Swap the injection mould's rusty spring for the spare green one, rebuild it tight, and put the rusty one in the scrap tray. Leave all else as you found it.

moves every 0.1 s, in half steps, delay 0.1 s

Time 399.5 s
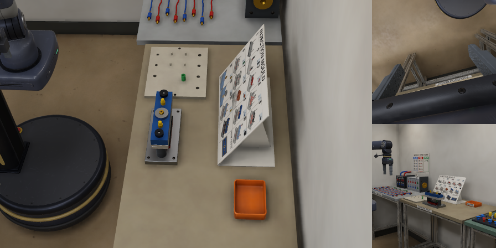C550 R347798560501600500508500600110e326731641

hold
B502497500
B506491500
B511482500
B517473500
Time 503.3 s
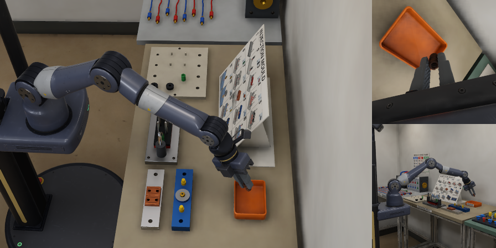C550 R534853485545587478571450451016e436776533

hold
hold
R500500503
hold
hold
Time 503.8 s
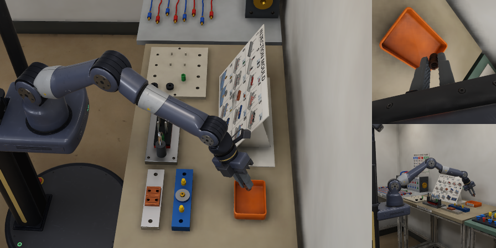C550 R535853486545587478571450451016e436776533

hold
R502518496
R505540490
R511564488
R515572489
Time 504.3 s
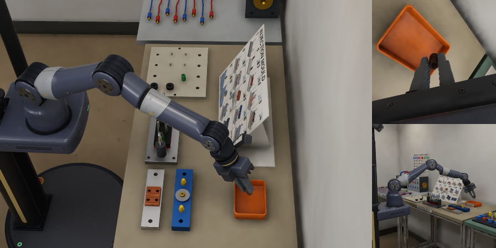C550 R536862484545587478571450451016e439782532

R513564491
R510544493
R507530496
R506524497
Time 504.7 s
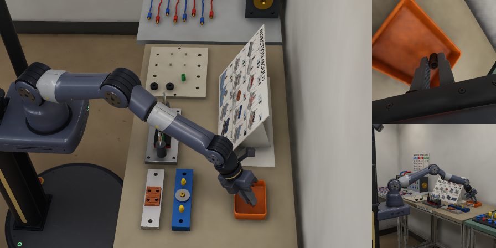C550 R539873482545587478571450451016e442790530

R501512499
R500502500
hold
hold
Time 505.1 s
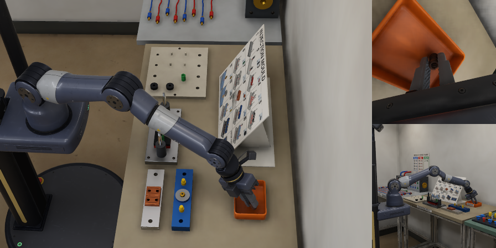C550 R540875482545586478571450451016e443793530

R497498500500500500511
hold
hold
R499498501
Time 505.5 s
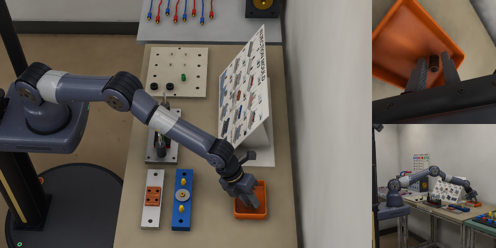C550 R540875482545587478571450451027e443793529

R497494503
R493472504
R488446505
R481420512500498503500
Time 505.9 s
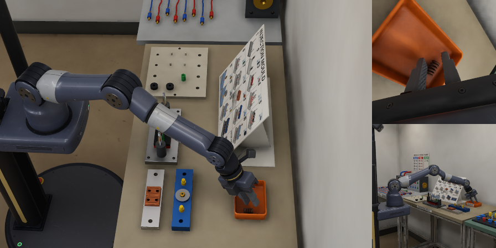C550 R539870482545586478571450451027e441788530

R473410521500494506500
R462422545501492510500
R453450570501490513513
R449476587501490513500
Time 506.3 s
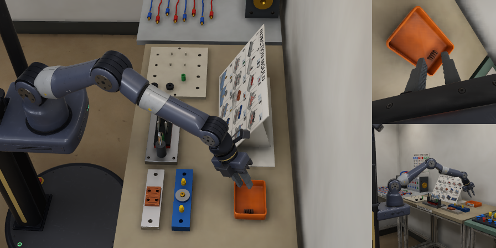C550 R531854492541589480577455455031e435772536

R447492594501492513500
R448500598499492511500
R451500595501490510500
R451500598502490511500
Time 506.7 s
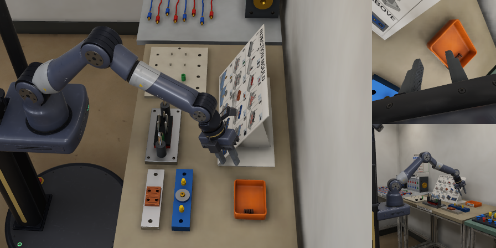C550 R520853513535592483583461461040e429760547

R453500597502492511500
R457500598502492511500
R458498600502490511500
R460500601504490510500
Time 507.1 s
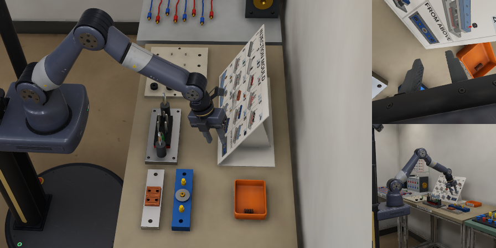C550 R512854532529595486588468465040e425755554

R462500602504492510500
R464500600504492510500
R465500602504490510500
R468498602502490509500
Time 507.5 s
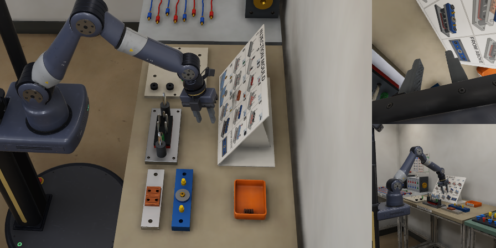C550 R504854554522597489592475471040e421750563

R468498602501490510500
R467498603504490510500
R468500602504490510500
R468500602504490510500
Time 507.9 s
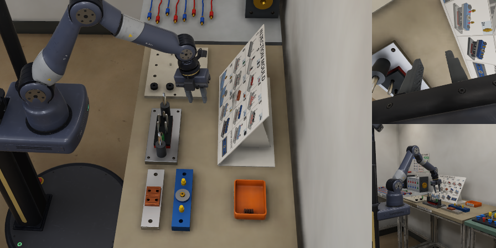C550 R496854579515599492596483478040e418748575

R467500603504490510500
R467500600505492509500
R468500602505492509500
R468500602505490509500
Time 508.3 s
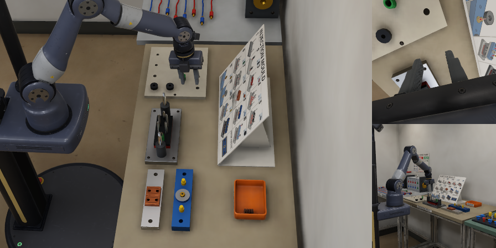C550 R489854602509600496598491485040e417749584

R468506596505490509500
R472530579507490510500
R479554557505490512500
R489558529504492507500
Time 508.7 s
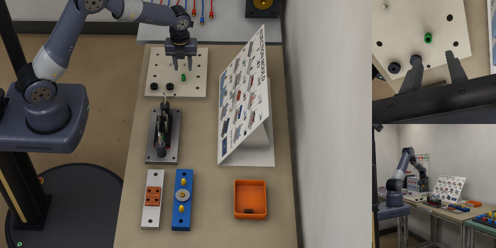C550 R483860620501600499600499492040e420753592

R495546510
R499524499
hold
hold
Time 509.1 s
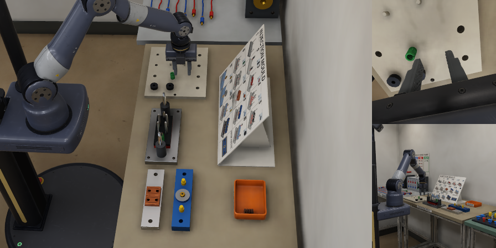C550 R483867621500600500600500494040e423756594

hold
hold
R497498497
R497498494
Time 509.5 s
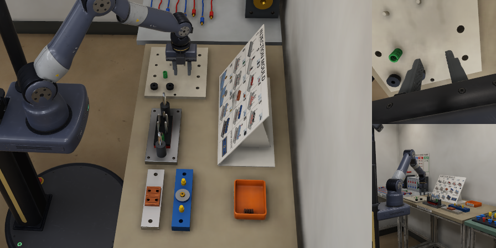C550 R483867621500600500600500494040e423756594

hold
hold
hold
R489480502500500500504
R474464507
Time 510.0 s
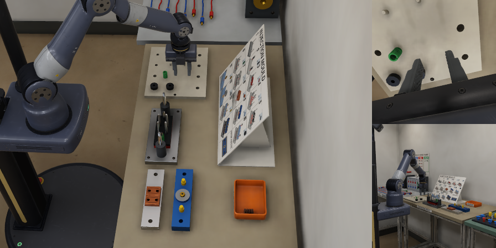C550 R482866621500600500600500494041e422755593

R448470517
R428486525
R431496522
R450498516
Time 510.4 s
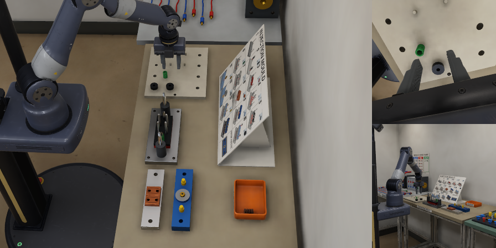C550 R469862626500600500600500494044e413749594

R474498507
R490498501
hold
hold
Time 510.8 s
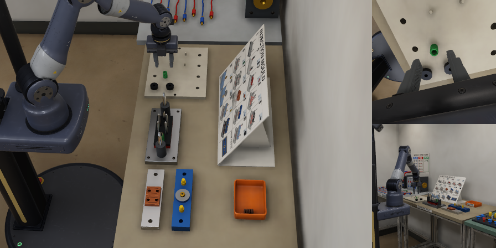C550 R466862627500600500600500494044e411748595

R500514497500500500488
R500528497
R499534499
R499536499
R497536497
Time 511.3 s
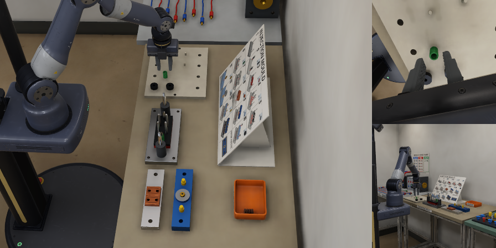C550 R466867627500600500600500494032e413750596

R497532497
R499518499
hold
hold
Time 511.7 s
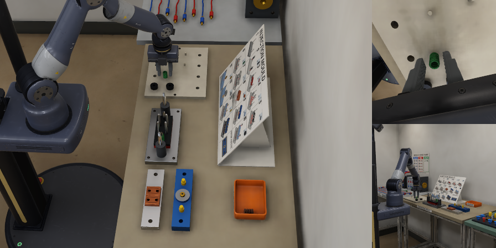C550 R466873627500600500600500494032e417753598

R499498499501500499479
hold
R499498499500500500500
hold
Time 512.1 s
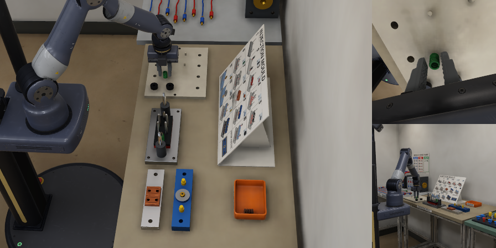C550 R466873627500600500600500494017e417753598

hold
hold
R499498496500500500493
hold
R499498499
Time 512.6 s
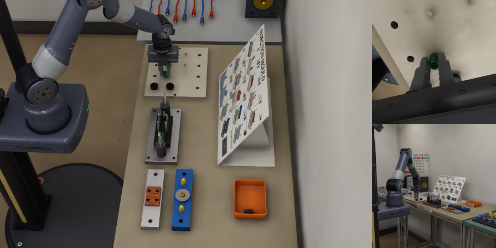C550 R466873627500600500600500494016e417753598

hold
hold
hold
hold
R499474499
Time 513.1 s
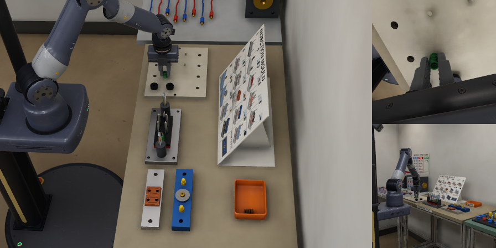C550 R466873627500600500600500494016e417753598

R499444499
R497418497
R499402493
R499396482
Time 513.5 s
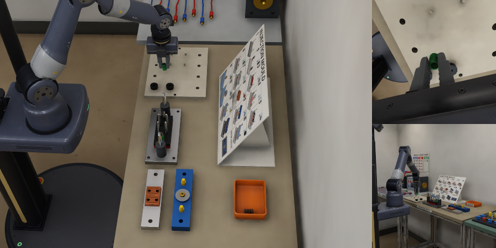C550 R466860627500600500600500494016e411748595

R500402467
R500416443
R500436422
R500460405
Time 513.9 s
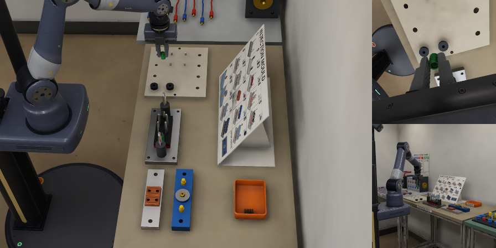C550 R466840618500600501600500494016e401740586

R501480397
R500492392
R501498391
R501500394
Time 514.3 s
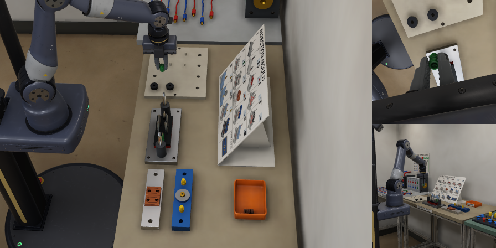C550 R467836593500600501600500494016e395736575

R502500395
R501508397
R500522408
R500548441
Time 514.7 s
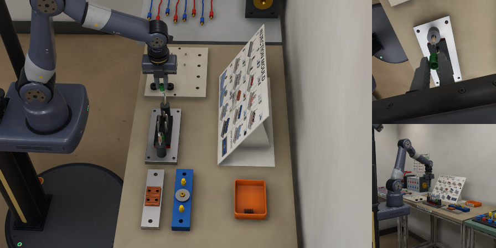C550 R467838573500600501600500494016e394736570

R501568477
R500564497
R499550501
R497526500
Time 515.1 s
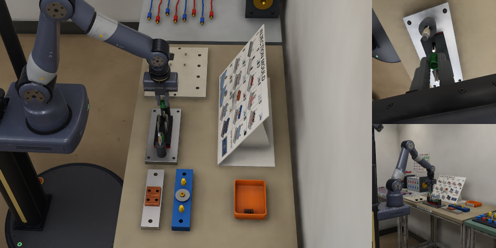C550 R468852568500600500600500494016e403739568

hold
hold
hold
R500506500
R500514500
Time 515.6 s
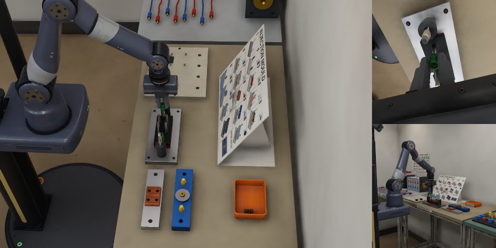C550 R467853568500600500600500494016e404739568

R500518500
R499518499
R499524499
R497532500
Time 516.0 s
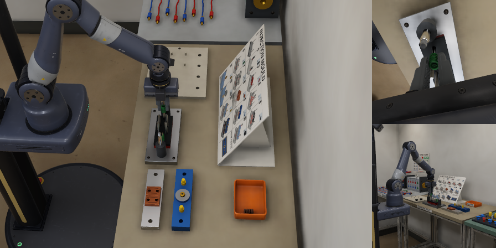C550 R468857568500600500600500494016e406740568

R499534501
R499530499
R499524499
R499518499
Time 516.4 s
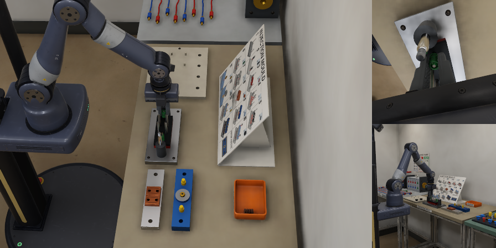C550 R468864568500600500600500494016e410743568

hold
hold
hold
R499500499500500500512
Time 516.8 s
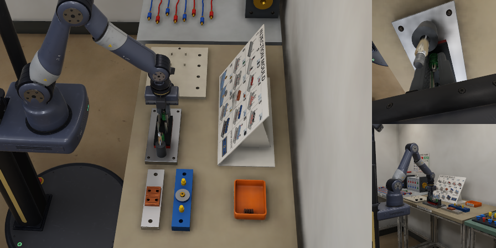C550 R468866568500600500600500494016e412744568

hold
hold
hold
R500484500
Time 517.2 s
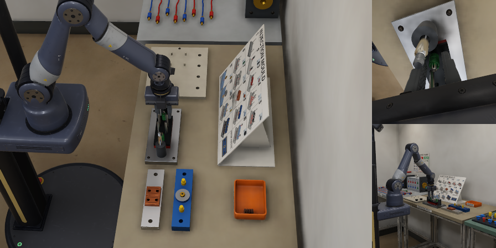C550 R468866568500600500600500494028e412744568

R500458500
R497430500
R497408500
R498402489
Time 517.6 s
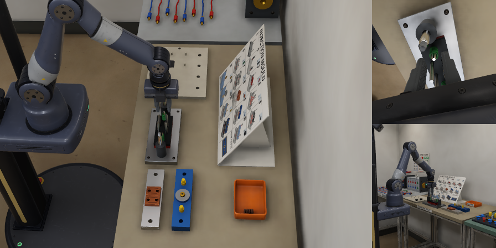C550 R468852568501600500600499494028e403739568

R496412469
R492438440
R490472412
R490494396501500501540
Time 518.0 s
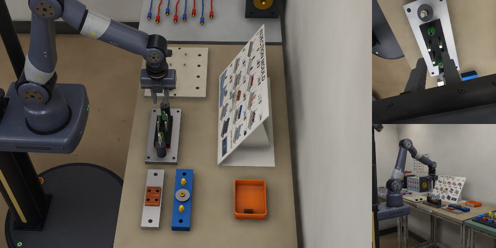C550 R466839556501600500600499494028e395736564

R490500393
R488500395
R488502395
R488500392
